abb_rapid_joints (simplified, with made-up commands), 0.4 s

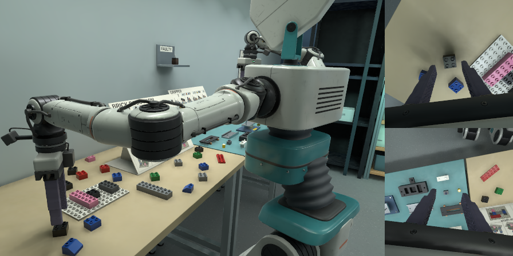R joints 124 50 -97 98 -66 105 -131, 430 -260 293, 0 0 -100, 0 100 0, 57. L joints 109 106 -108 88 85 -91 -130, 271 648 62, 0 -1 -100, 92 -40 0, 56. Torso joints 303. Base. Camera -365 770 438, 73 -63 -25, -64 -76 4
T_ROB_R: MoveAbsJ [123.8,50.1,-97.4,97.8,-65.9,105.4,-130.6], v10, fine, tool0;
T_ROB_R: g_MoveTo 56.5;
T_ROB_L: MoveAbsJ [109.2,105.7,-107.8,88.1,85.4,-90.8,-130.3], v10, fine, tool0;
T_ROB_L: g_MoveTo 56.3;
Set_torso [303.0];
Set_base [0.0,0.0,0.0];

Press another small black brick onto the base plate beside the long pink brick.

T_ROB_L: MoveAbsJ [108.9,105.6,-108.7,88.4,85.0,-89.7,-130.0], v20, fine, tool0;
